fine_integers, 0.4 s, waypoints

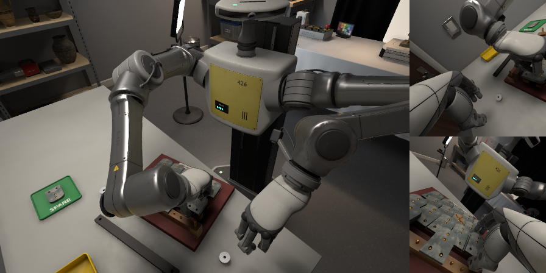R 514 143 64, -8 -1 -100, -99 -10 8, 60, tips 12 13 134, 26 89 136, 7 90 136, -11 43 70. L 527 330 127, 0 -1 -100, -97 23 0, 35, tips 14 -25 134, 25 -76 135, 7 -77 135, -11 -43 71. Base. Camera 772 408 589, -58 -50 -64, -63 78 -4
51369,14309,6384,22846,-20675,-848,6046,1238,1291,13428,2608,8950,13559,727,8964,13553,-1058,4337,7020,52700,32993,12691,19460,-24606,48,3543,1432,-2494,13446,2539,-7634,13535,672,-7680,13533,-1074,-4338,7126,0,0,0

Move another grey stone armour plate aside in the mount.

54767,9462,7849,22915,-20623,-806,6377,1242,1170,13428,2607,9067,13559,726,9080,13554,-1057,4341,7070,52664,32968,12721,19517,-24550,-12,3597,1480,-2489,13369,2535,-7622,13532,665,-7683,13471,-1072,-4337,7135,9,-4,-3
